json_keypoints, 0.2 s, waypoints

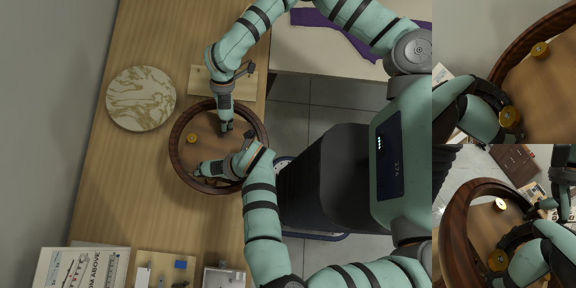R 474 -106 985, 0 1 -100, -13 99 1, 35, tips 13 16 104, 20 64 105, 5 63 105. L 497 48 985, 0 0 -100, -98 -18 0, 35, tips 13 -15 104, 20 -63 105, 5 -63 105. Base. Camera 484 191 1841, 1 -25 -97, -99 -11 2
{"right": {"points": [474.0, -107.2, 1105.0, 477.4, -133.8, 984.8, 470.1, -79.2, 985.2], "thumb": [12.7, 15.6, 104.1], "index": [19.8, 63.5, 105.3], "middle": [5.2, 63.0, 105.5]}, "left": {"points": [496.7, 48.0, 1105.0, 469.7, 43.4, 985.0, 524.1, 53.5, 985.1], "thumb": [13.3, -15.0, 104.2], "index": [20.1, -62.8, 105.5], "middle": [5.1, -63.1, 104.8]}, "base": [0.0, 0.0, 0.000]}

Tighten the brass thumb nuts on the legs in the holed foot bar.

{"right": {"points": [473.7, -106.4, 1104.8, 477.1, -133.2, 984.7, 469.8, -78.4, 984.9], "thumb": [12.6, 15.8, 104.1], "index": [19.7, 63.6, 105.3], "middle": [5.1, 63.6, 105.3]}, "left": {"points": [496.7, 48.6, 1104.9, 469.7, 44.2, 984.8, 524.1, 54.1, 984.9], "thumb": [13.8, -15.1, 104.2], "index": [20.1, -62.7, 105.5], "middle": [5.1, -63.0, 104.9]}}
